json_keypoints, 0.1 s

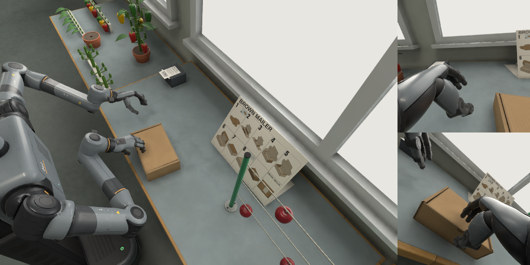R 432 46 902, 24 -3 -97, 96 -12 25, 48, tips 17 14 124, 26 79 125, 6 77 124, -15 79 121. L 561 244 937, 35 -47 -81, -91 -39 -17, 47, tips 16 -15 123, 26 -79 125, 6 -79 125, -15 -79 121. Base. Camera 321 -650 1895, 34 50 -80, 84 -54 2
{"right": {"points": [402.9, 50.3, 1018.6, 399.6, 50.2, 894.0, 464.6, 42.2, 910.6], "thumb": [16.5, 13.8, 123.8], "index": [26.5, 78.8, 124.6], "middle": [5.6, 76.9, 124.4], "ring": [-15.5, 79.4, 121.3]}, "left": {"points": [519.1, 301.4, 1033.5, 530.6, 231.6, 931.0, 591.4, 257.3, 942.1], "thumb": [16.4, -15.2, 123.2], "index": [26.4, -78.7, 124.8], "middle": [5.6, -78.6, 124.8], "ring": [-15.4, -78.9, 121.2]}, "base": [0.0, 0.0, 0.000]}

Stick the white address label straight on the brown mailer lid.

{"right": {"points": [411.1, 25.7, 1036.9, 402.4, 22.8, 912.5, 469.3, 22.4, 926.5], "thumb": [17.0, 13.8, 123.4], "index": [26.4, 78.4, 124.8], "middle": [5.6, 78.9, 124.4], "ring": [-15.1, 79.2, 121.2]}, "left": {"points": [518.9, 301.3, 1033.8, 530.3, 231.4, 931.2, 591.3, 257.3, 942.4], "thumb": [16.4, -15.0, 123.2], "index": [26.6, -78.4, 124.8], "middle": [5.6, -78.3, 124.9], "ring": [-15.2, -79.0, 121.2]}}
